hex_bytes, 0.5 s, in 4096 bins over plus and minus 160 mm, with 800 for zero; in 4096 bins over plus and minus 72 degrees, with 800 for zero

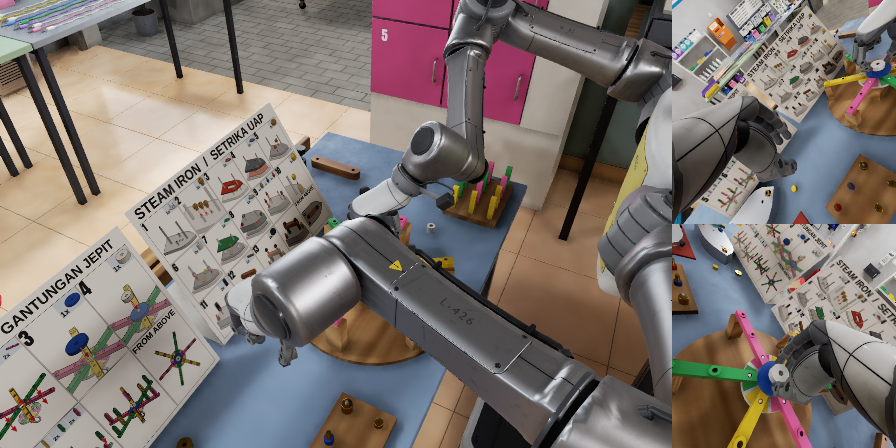R 52 682 706, 0 100 0, -99 0 -12, 22, tips 15 29 134, 26 68 135, 7 66 135, -11 47 60. L -90 560 412, 0 100 0, 61 0 -79, 32, tips 15 -27 134, 25 -75 135, 7 -75 135, -11 -44 71. Base. Camera 804, -1 66 76, 100 2 0

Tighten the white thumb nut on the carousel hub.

7E58008108077FDBA0ED9800800800800800800800800800800800800800800800800800800B0B800800800800800800800800800800800800800800800
